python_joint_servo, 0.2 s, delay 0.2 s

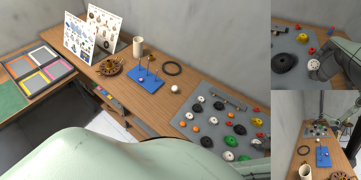R joints 40 28 81 19 -74 -5, 649 -354 28, 13 23 -97, 87 -49 0, 28, tips 20 23 149, 20 86 150, 8 53 90, -13 48 80. Torso joints 658. Base. Camera 82 48 767, 42 38 -82, 67 -74 0
arm.servo_j([0.706, 0.485, 1.413, 0.336, -1.297, -0.095])
arm.gripper.move(0.028)
arm.move_thumb(0.020, 0.023, 0.149)
arm.move_index(0.020, 0.086, 0.150)
arm.move_middle(0.008, 0.053, 0.090)
arm.move_ring(-0.013, 0.048, 0.080)
torso.move(0.658)
base.move(0.000, 0.000, 0.000)

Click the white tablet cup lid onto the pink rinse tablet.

arm.servo_j([0.705, 0.482, 1.416, 0.337, -1.291, -0.095])
arm.gripper.move(0.010)
arm.move_thumb(0.020, 0.038, 0.147)
arm.move_index(0.021, 0.074, 0.148)
arm.move_middle(0.008, 0.052, 0.084)
arm.move_ring(-0.013, 0.049, 0.074)
